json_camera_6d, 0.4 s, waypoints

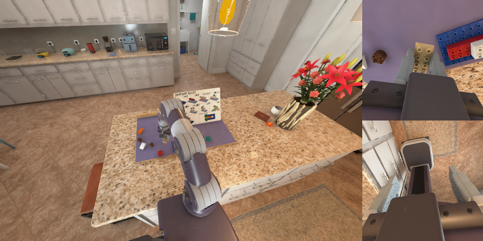R 406 442 297, 0 71 70, 24 68 -69, 94. L -113 130 914, 0 71 71, 95 22 -22, 31. Base. Head 76 45. Camera 1743, 0 -71 -71
{"right": {"position": [0.406, 0.442, 0.297], "rotation": [0.970, -0.170, 0.172, 0.241, 0.683, -0.690], "gripper": 0.094}, "left": {"position": [-0.113, 0.130, 0.914], "rotation": [0.315, -0.670, 0.673, 0.949, 0.224, -0.222], "gripper": 0.031}, "base": [0.000, 0.000, 0.000], "head": [1.327, 0.781]}

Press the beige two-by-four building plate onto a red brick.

{"right": {"position": [0.407, 0.442, 0.297], "rotation": [0.970, -0.169, 0.172, 0.241, 0.684, -0.688], "gripper": 0.094}, "left": {"position": [-0.073, 0.130, 0.899], "rotation": [0.786, -0.437, 0.437, 0.618, 0.558, -0.554], "gripper": 0.000}, "base": [0.000, 0.001, 0.000], "head": [1.327, 0.781]}
